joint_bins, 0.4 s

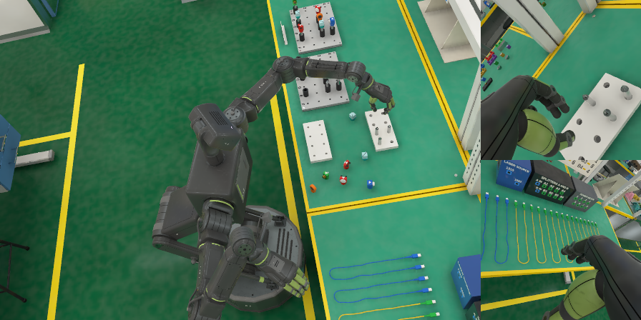R joints 144 81 -87 116 -88 115 -131, 318 -402 331, 0 0 -100, 94 -34 0, 96, tips 15 -12 123, 21 106 124, 4 106 125, -13 107 122, -28 104 102. L joints 88 61 -77 78 82 -64 9, 592 396 110, -1 0 -100, -99 15 1, 25, tips 15 -27 125, 23 -67 126, 6 -67 126, -10 -40 66, -21 -39 60. Torso joints 280. Camera 519 -871 1750, -24 51 -83, 97 15 -19

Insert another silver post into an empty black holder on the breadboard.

128 128 128 128 128 128 128 255 128 128 128 128 128 128 128 128 128 128 128 128 128 128 128 127 100 120 108 120 137 138 67 128 128 128 128 128 128 128 128 128 128 128 128 128 128 128 128
